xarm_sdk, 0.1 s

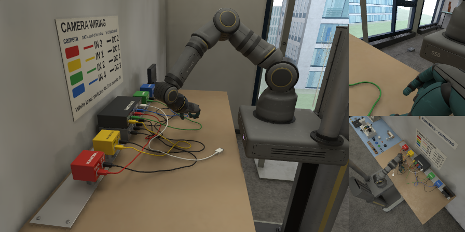R 377 -14 100, 16 -55 -82, -96 -28 0, 22, tips 13 15 104, 12 63 105, 5 36 62. Base. Camera 313 860 495, 13 -90 -41, -99 -14 1
arm.set_servo_cartesian([377.1, -14.4, 100.1, -179.8, -35.0, -74.0])
arm.set_gripper_position(231)
arm.move_thumb(12.6, 15.2, 104.0)
arm.move_index(12.5, 63.0, 104.9)
arm.move_middle(5.2, 36.4, 62.0)
base.move(0.0, 0.0, 0.0)

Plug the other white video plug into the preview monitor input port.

arm.set_servo_cartesian([344.1, 11.7, 82.8, -180.4, -35.1, -87.2])
arm.set_gripper_position(232)
arm.move_thumb(12.4, 15.0, 104.0)
arm.move_middle(5.2, 36.4, 62.2)
base.move(0.0, 0.1, 0.0)
